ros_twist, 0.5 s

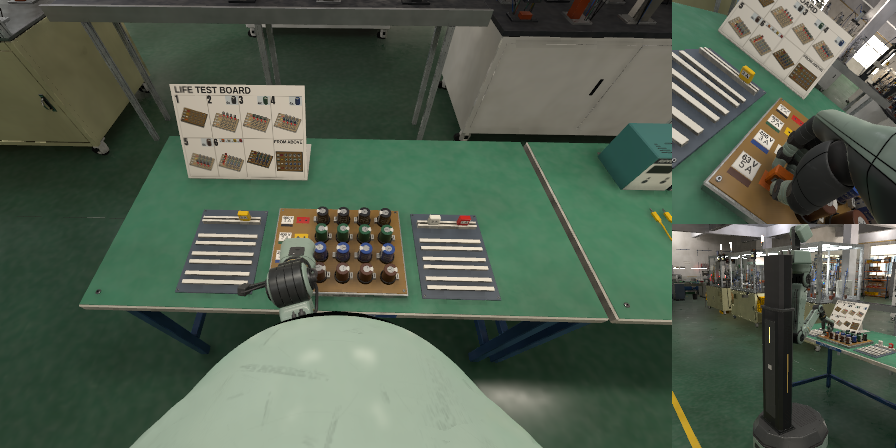R 451 106 55, 5 2 -100, 100 2 5, 10, tips 20 43 148, 31 72 149, 9 71 149, -14 51 67. Base. Head 0 55. Camera 102 0 769, 57 0 -82, 0 -100 0

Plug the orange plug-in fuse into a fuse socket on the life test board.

twist: {linear: {x: 0.000, y: 0.000, z: -0.013}, angular: {x: 0.00, y: 0.00, z: 0.00}}
gripper: {position: 0.000}
thumb: {thumb_x: 0.000, thumb_y: 0.000, thumb_z: 0.000}
index: {index_x: 0.000, index_y: 0.000, index_z: 0.000}
middle: {middle_x: 0.000, middle_y: 0.000, middle_z: 0.000}
ring: {ring_x: 0.000, ring_y: 0.000, ring_z: 0.000}
cmd_vel: {linear: {x: 0.000, y: 0.000}, angular: {z: 0.000}}
head: {pan: 0.00, tilt: 0.00}
